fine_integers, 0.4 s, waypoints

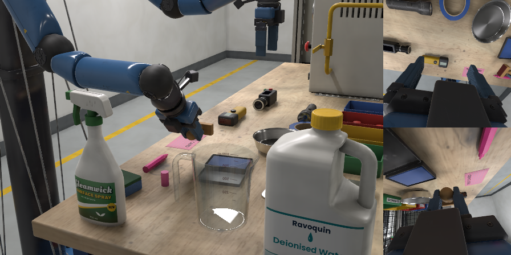R 605 -123 87, 4 67 -75, -100 6 0, 27. L 683 215 252, 0 0 -100, 0 -100 0, 94. Camera 1124 -1119 490, -44 84 -33, 89 46 -2
60492,-12287,8746,-17390,18387,6619,2701,68255,21550,25234,-31416,-2,16,9400

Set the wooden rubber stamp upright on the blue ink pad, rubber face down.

61207,-12366,9146,-19498,15576,5074,24,68245,21564,25249,-31417,-4,6,9400
